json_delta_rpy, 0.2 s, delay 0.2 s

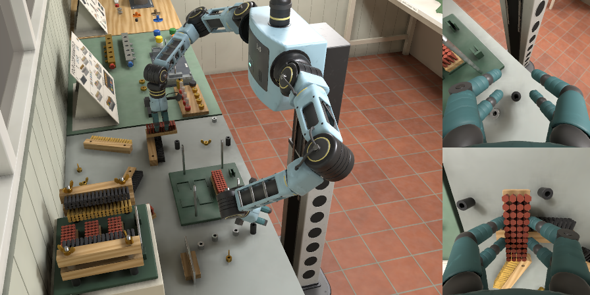R 412 -272 85, 0 0 -100, 0 100 0, 28, tips 19 -22 130, 19 23 130, -19 23 130, -19 -22 130. L 204 284 83, -50 -50 -71, -71 70 0, 42, tips 19 29 130, 19 -29 131, -19 -29 131, -19 29 131. Base. Camera 564 1303 1115, -20 -78 -59, -97 25 -1

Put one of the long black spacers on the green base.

{"right": {"position": {"x": -12.4, "y": 35.4, "z": 34.2}, "rotation": {"roll": 0.0, "pitch": -0.1, "yaw": 12.0}, "grip": 0.12}, "left": {"position": {"x": -0.4, "y": -0.2, "z": 0.1}}}
